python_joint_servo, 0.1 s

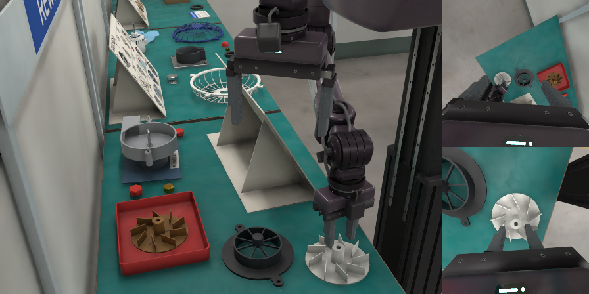R joints 1 4 -76 83 -10 -79 -12, 158 115 851, 0 0 -100, -99 -14 0, 40. L joints 130 62 -124 136 -79 14 -145, 344 238 1208, 0 0 -100, 82 -57 0, 110. Torso joints 945. Base. Camera 562 795 1514, -20 -84 -50, -97 26 -4
right.servo_j([0.019, 0.071, -1.323, 1.452, -0.182, -1.387, -0.213])
right.gripper.move(0.040)
left.servo_j([2.270, 1.078, -2.159, 2.371, -1.377, 0.246, -2.529])
left.gripper.move(0.110)
torso.move(0.945)
base.move(0.000, 0.000, 0.000)

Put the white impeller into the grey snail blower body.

right.servo_j([0.019, 0.080, -1.327, 1.445, -0.180, -1.372, -0.212])
